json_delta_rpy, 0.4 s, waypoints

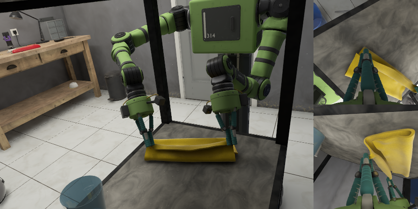R 619 -82 768, 41 43 -80, -78 -29 -55, 5. L 523 151 768, 46 30 -84, 89 -12 44, 5. Camera 1084 297 1172, -74 -52 -42, -52 84 -14

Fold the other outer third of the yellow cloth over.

{"right": {"position": {"x": -29.2, "y": -11.8, "z": -9.0}, "rotation": {"roll": 0.3, "pitch": 3.7, "yaw": 7.4}, "grip": 0.00}, "left": {"position": {"x": -29.5, "y": -10.8, "z": -8.9}, "rotation": {"roll": -3.1, "pitch": -2.9, "yaw": -2.8}, "grip": 0.00}}
